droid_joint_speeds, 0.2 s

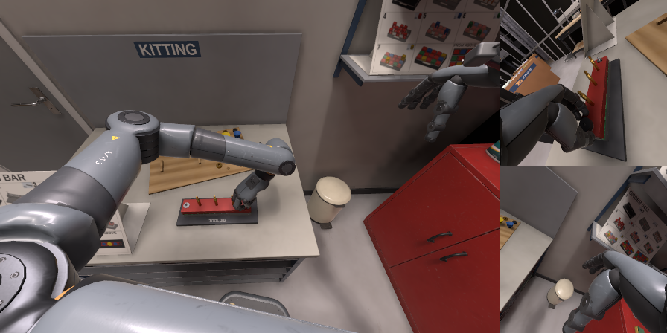R joints 53 105 -31 130 88 -70 50, 521 -295 1266, 0 0 -100, 100 0 0, 96, tips 17 -13 122, 29 106 123, 6 107 125, -18 107 121. L joints 75 34 -88 98 101 -102 -144, 439 83 929, -1 0 -100, 74 -68 -1, 31, tips 16 -22 123, 26 -69 124, 6 -69 124, -14 -42 56. Torso joints 750. Base. Head 10 50. Camera 126 13 1500, 63 11 -77, 17 -98 0

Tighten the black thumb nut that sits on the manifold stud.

[0.00, 0.00, 0.00, 0.00, 0.00, 0.00, 0.00, 0.00, 0.000, 0.000, 0.000, 0.000, 0.000, 0.000, 0.000, 0.000, 0.000, 0.000, 0.000, 0.000, -0.01, 0.01, 0.01, 0.01, 0.00, 0.02, 0.08, 0.67, 0.003, -0.005, 0.005, 0.002, -0.006, 0.005, 0.000, -0.008, 0.005, -0.001, 0.004, 0.025, 0.000, 0.000, 0.000, 0.00, 0.00, 0.00]
